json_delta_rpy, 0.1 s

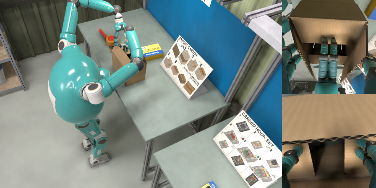R 414 137 198, 1 0 -100, -1 100 0, 99, tips 0 -58 146, 12 58 146, -12 58 147. L 411 229 263, 3 -50 -86, 100 5 1, 119, tips 0 72 147, 12 -66 148, -12 -61 149. Base. Camera -226 -1187 1571, 32 54 -78, 89 -44 6

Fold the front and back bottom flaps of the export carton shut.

{"right": {"grip": 0.77}, "left": {"position": {"x": -0.4, "y": 0.2, "z": -2.5}, "grip": 0.88, "thumb": {"thumb_x": 0.0, "thumb_y": -7.0, "thumb_z": 2.1}, "index": {"index_x": 0.0, "index_y": -5.6, "index_z": 1.5}, "middle": {"middle_x": 0.0, "middle_y": 4.7, "middle_z": 1.1}}}
